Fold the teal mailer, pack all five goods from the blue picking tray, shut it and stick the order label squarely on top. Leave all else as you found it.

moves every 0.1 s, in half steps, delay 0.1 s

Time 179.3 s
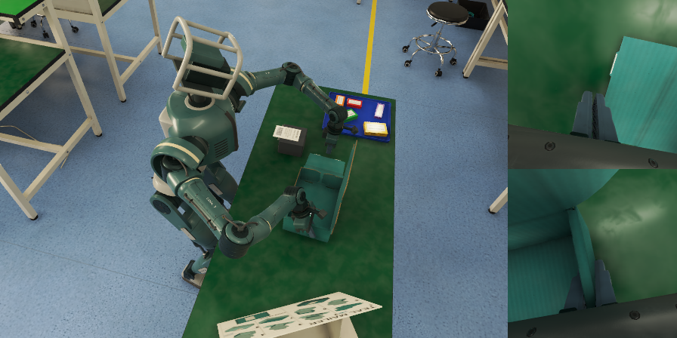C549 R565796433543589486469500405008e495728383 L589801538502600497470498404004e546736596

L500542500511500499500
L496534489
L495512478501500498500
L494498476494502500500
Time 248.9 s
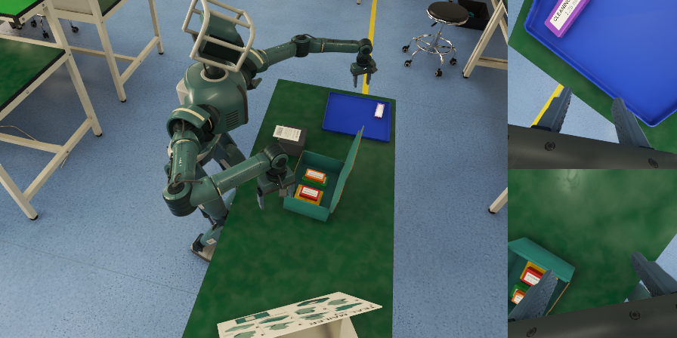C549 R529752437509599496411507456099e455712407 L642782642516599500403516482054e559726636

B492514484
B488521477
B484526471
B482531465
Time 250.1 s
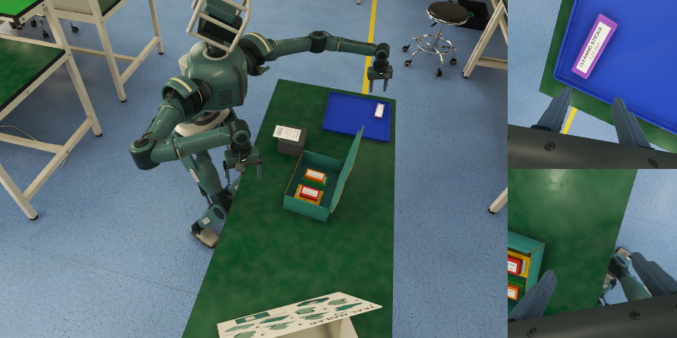C549 R501752461508599494402507480099e422712449 L662782631515599496401515507054e579726646

B496504494
B491509488
B483517477
L499500504 B476524467
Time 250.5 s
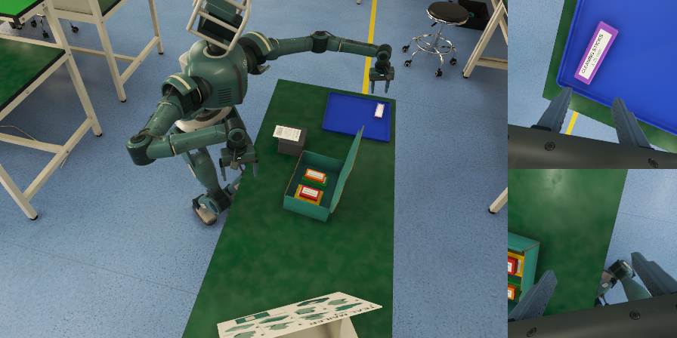C549 R497752464508600494402507483099e418712454 L663782628515599496402515510054e581726646

B471529460
B468532456
B468533455
B470531457
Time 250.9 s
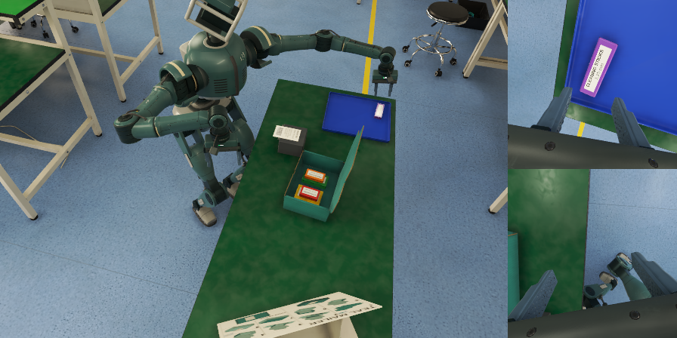C549 R481752479507599493400507495099e403712477 L666782622515599494404516522054e587726649

B474526464
B480520473
B488512483
hold
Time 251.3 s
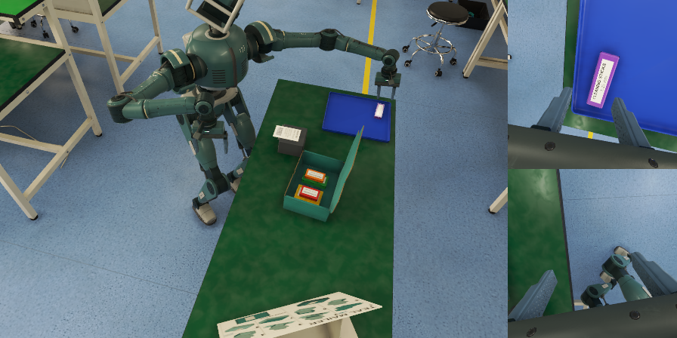C549 R470752493506599492400507505099e391712501 L669782616514599492407516532054e593726651

hold
hold
hold
hold
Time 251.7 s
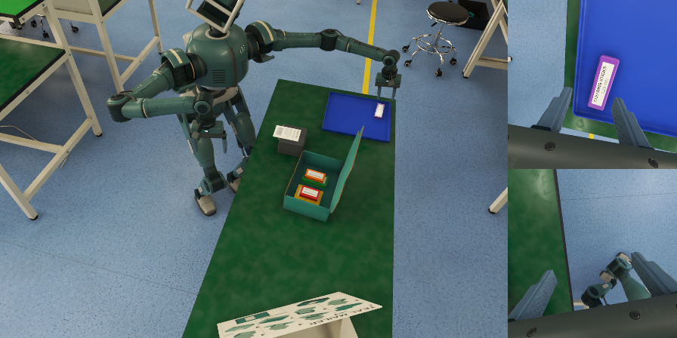C549 R469752493506599492400507506099e390712503 L669782615514599492407516532054e593726651

hold
L500504500
L498528506503500505500
L495554512504502511500
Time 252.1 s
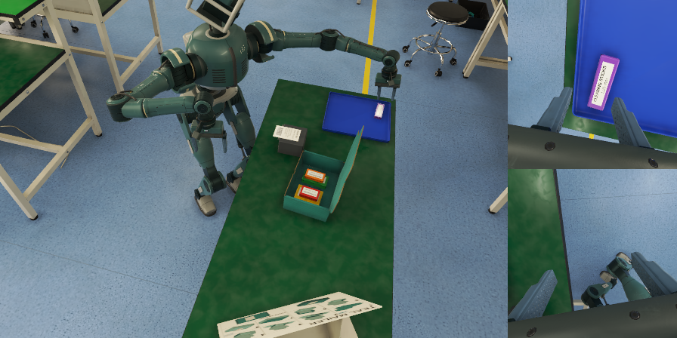C549 R469752493506599492400507506099e390712503 L669783615513599493407515532054e593726651

L495572509502502510500
L496576505502500504500
L496568502502500501500
L499554502502500501477
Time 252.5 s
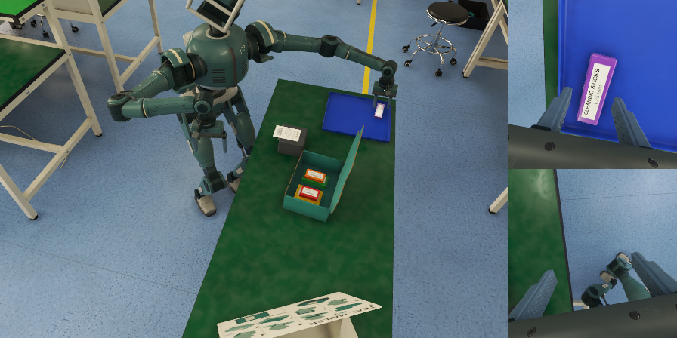C549 R469752493506599492400507506099e390712503 L667798617507600495406509533054e594731647

L500528503500500500500
L500508500
hold
hold
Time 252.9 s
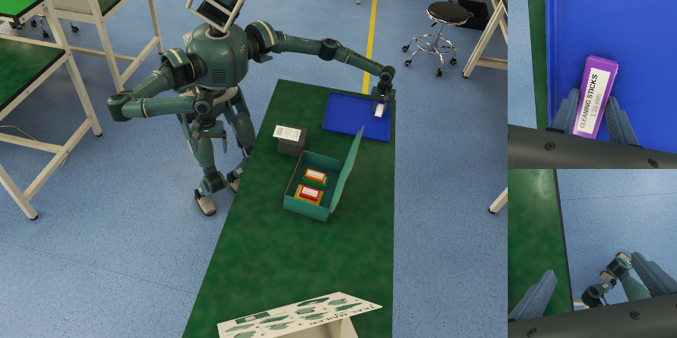C549 R469752493506599492400507506099e390712503 L667803617507600495406509534035e593734645

L500500500
L500500500500500500494
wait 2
L500496500
L498490499
L497466497
L489446491500498500500
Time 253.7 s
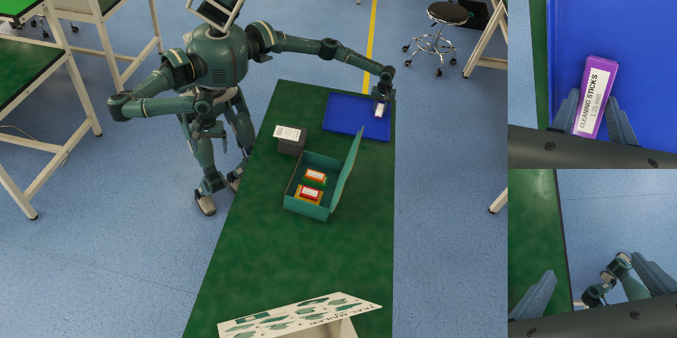C549 R469752493506599492400507506099e390712503 L667802617507600495406509534035e593734645

L460446473499490502500
L429458457500484503500
L409468446500480503500e495478546
L397476435499476504500
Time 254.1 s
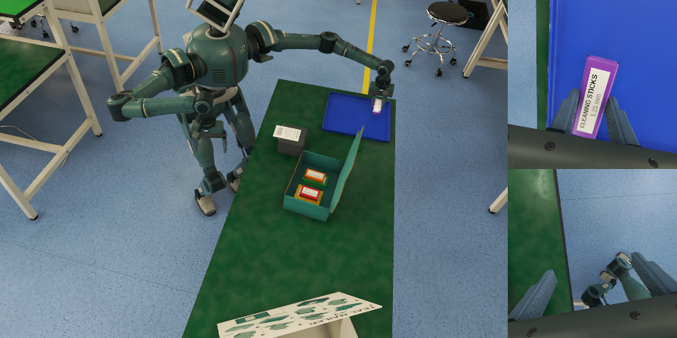C549 R469752493506599492400507506099e390712503 L659792612508600495404509527035e593729654

L391482430499476504500
L392486429500476506500
L391486425500476506500
L390484419499474504500
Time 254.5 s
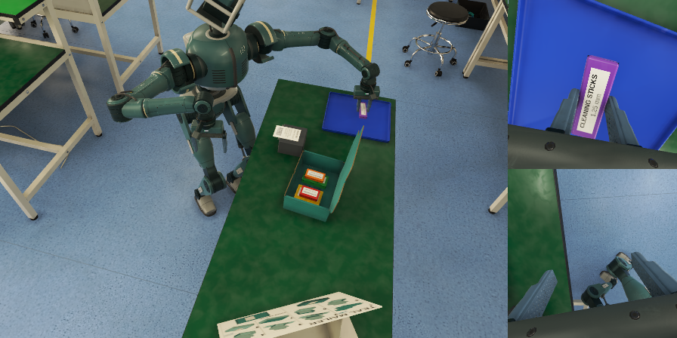C549 R469752493506599492400507506099e390712503 L635787597507600496401507510035e592727658

L389486423499474504500
L388490428499476504500
L387490429499476504500e506502450
L387490429499476504500e505500439
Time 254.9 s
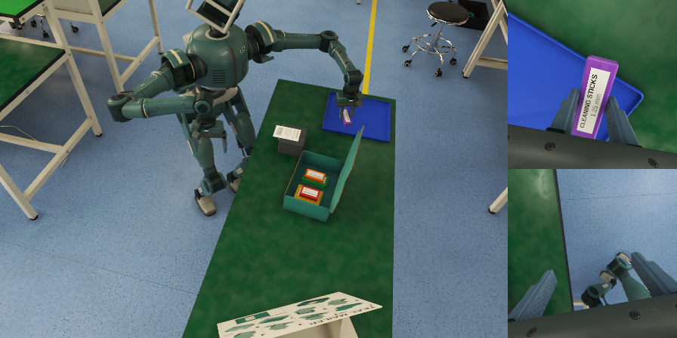C549 R469752493506599492400507506099e390712503 L610784580505600497401505491035e593728651

L389488426499476504500e503504426
L395488423499474504500e499504415
L395486423499474504500
L389488426500476503500
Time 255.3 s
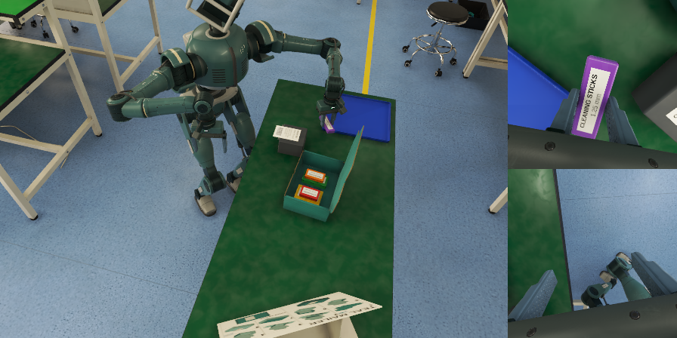C549 R469752493506599492400507506099e390712503 L586781564503600497404502472035e594729635

L390490429500476503500
L394490433499476504500
L393486432499476504500e464498403
L392480429499476502500e457488403
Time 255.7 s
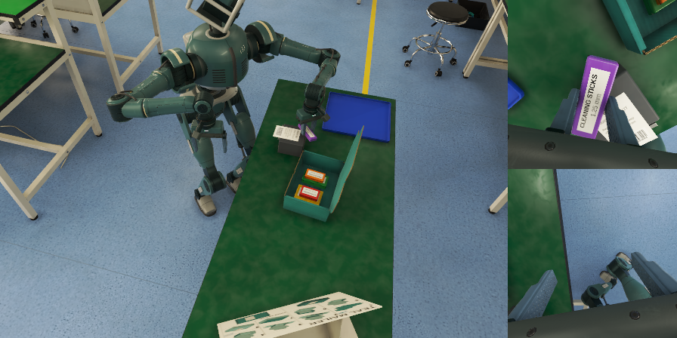C549 R469752493506599492400507506099e390712503 L561779547501600498411500455035e590730614

L406482438499478502500
L425490452499482504500
L457494471497490503500
L485498490
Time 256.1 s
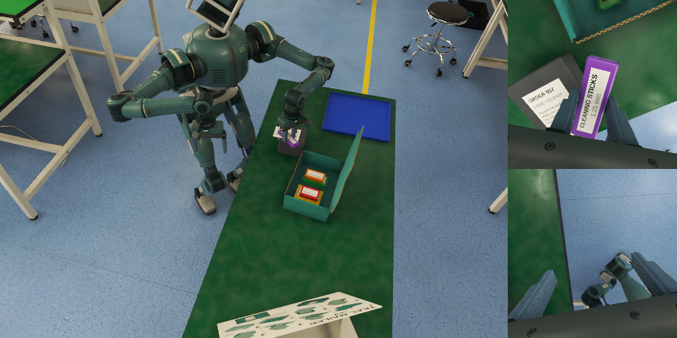C549 R469752493506599492400507506099e390712503 L540775533500600498419499441035e580729595

L498500499500500500500
hold
hold
B503497503
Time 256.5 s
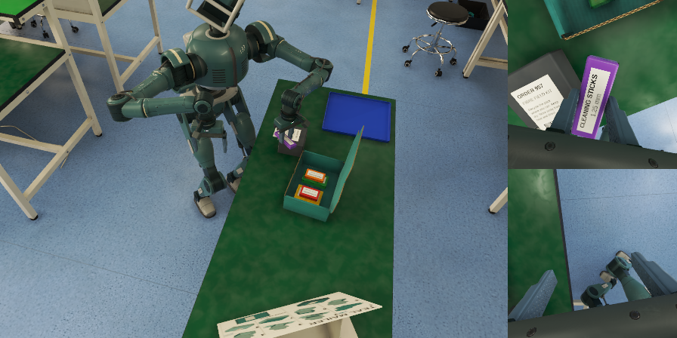C549 R469752493506599492400507506099e390712503 L538775532500600497420498440035e579729593

B508492510
B515485519
B521479527
B527474534
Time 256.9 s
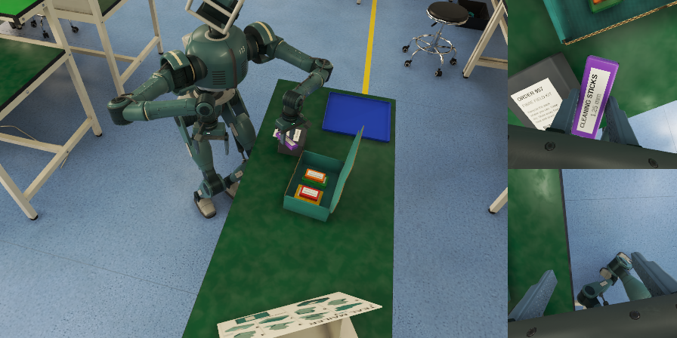C549 R472752489506599492400507503099e392712496 L540775530500600497422498438035e579729592

B531471539
B533469542
B533468542
B532469540
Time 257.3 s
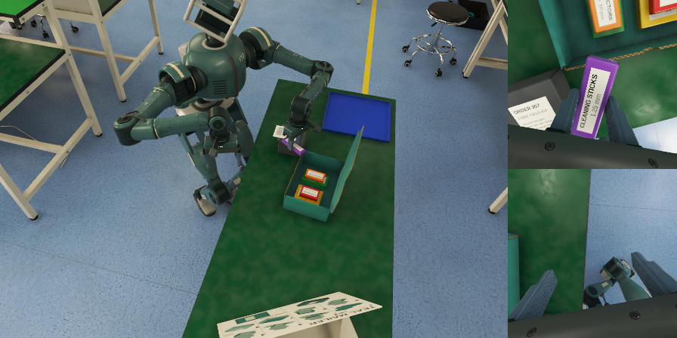C549 R485752472507599493401507491099e405712471 L547775521500600497430498429035e579729588

B530472537
B525476532
B519481525
L499498502 B512488516
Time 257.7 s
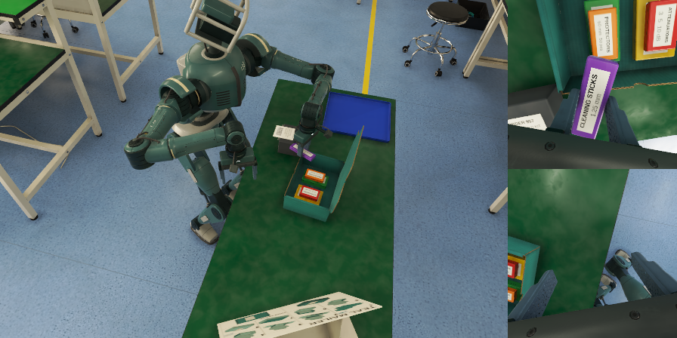C549 R499752457508600494402507480099e419712447 L556775513501600497438498421035e579729583

B506495507
B502497504
B503493508
B507486516
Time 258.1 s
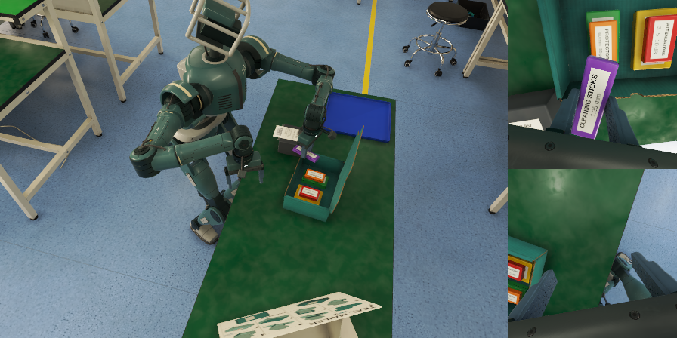C549 R503752454508599494403507477099e424712441 L558775511501600497441498419035e580729582

B512479523
B515474528
B517471532
B518468536
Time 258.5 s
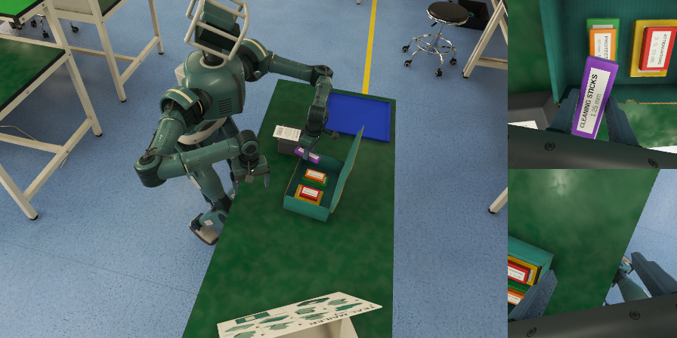C549 R509752448509599495405507471099e431712430 L560775508501600497446498416035e577729580

B519467538
B519466538
B519468537
B517470534
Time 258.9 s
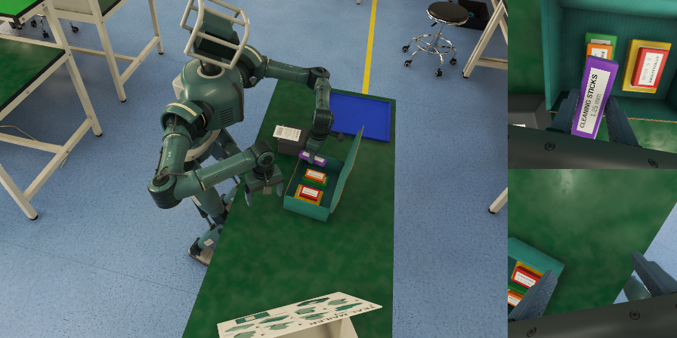C549 R521752437509599496409507460099e445712411 L565775503501600497456498410035e573729577

B515473530
B513478525
B510483520
B506489513
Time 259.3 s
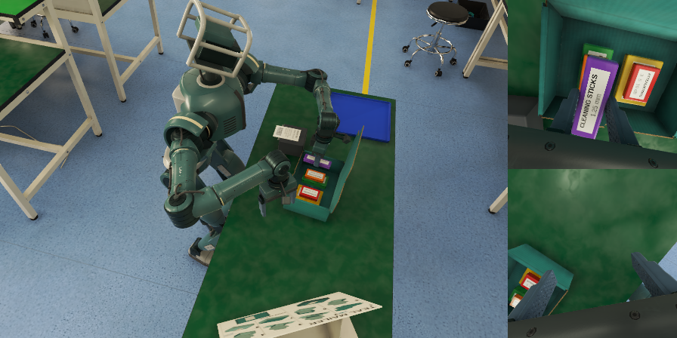C549 R531752429510599497413507452099e459712396 L569775499502600498465498406035e571729574

B503495506
hold
hold
hold
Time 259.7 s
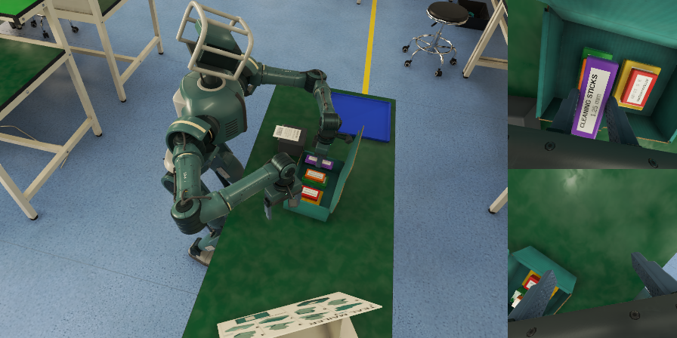C549 R535752428510599497414507449099e463712392 L570775499502600498467498406035e570729573

hold
hold
L500532500
L500564500
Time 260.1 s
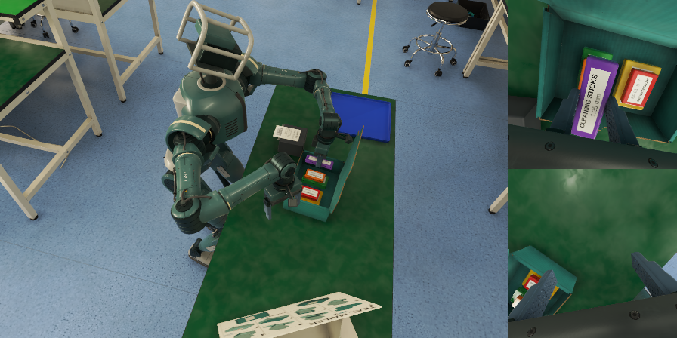C549 R535752428510599497414507449099e463712393 L570776499502600497467498406035e570729573

L499572502
L499562502
L500546500
L500534500498502499514
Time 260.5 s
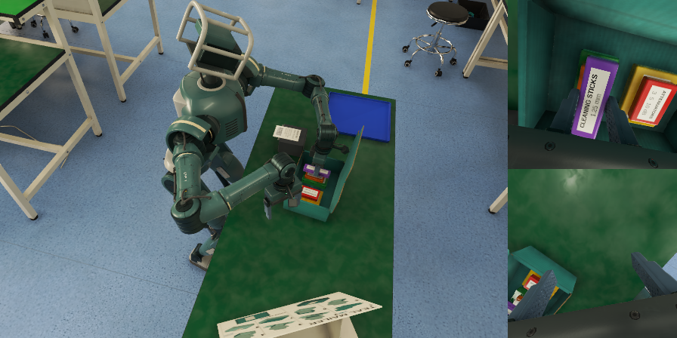C549 R535752428510599497414507449099e463712393 L570791499501600498467498406035e569736574

L498520499500502500509
L500506500500500500500
hold
hold
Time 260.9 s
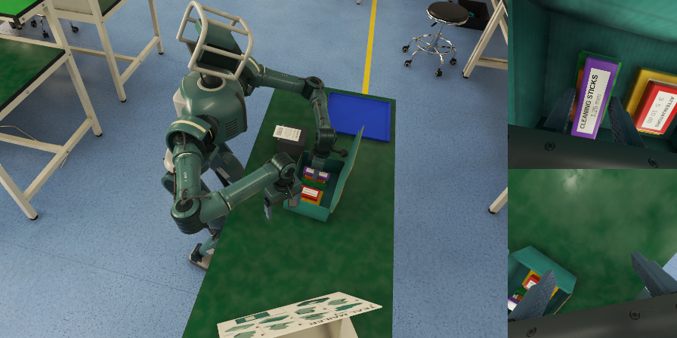C549 R535752428510599497414507449099e463712393 L570794499502600497466498406044e569738574

L500498500
R504500498503506500500 L500492500
R524502497518534492500 L500468500
R546502492534564482500 L503444500
R554502489542578478500 L510436506498502496500e506464508
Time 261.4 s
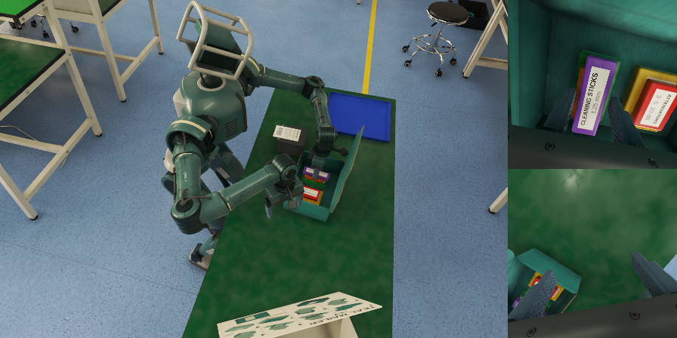C549 R537752427512599501409512460099e462713392 L570791499502600497466498406044e569737574

R559502487542580478500 L523438520495504490540e506460526
R559500487544580480500 L549446547485510477540
R558498484544580480500 L576452571476516464540
R560498483542582478500 L593454585471518457540
